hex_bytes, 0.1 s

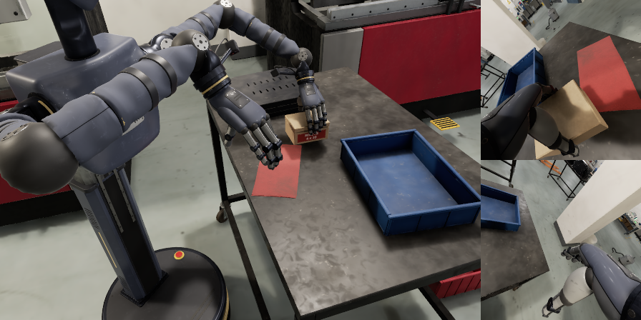R -10 420 573, 0 100 0, 84 0 -54, 96, tips 15 -12 123, 21 106 124, 4 106 125, -13 107 122, -28 104 102. L 181 679 1063, -1 100 0, -22 0 97, 96, tips 14 12 123, 21 -106 123, 4 -101 125, -13 -101 122, -28 -105 101. Camera 1616, -5 61 79, 100 8 0

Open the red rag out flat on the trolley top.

80080080080080080000080080080080080080080080080080080080080080080071284C8108008008001C1800800800800800800800800800800800800800800800
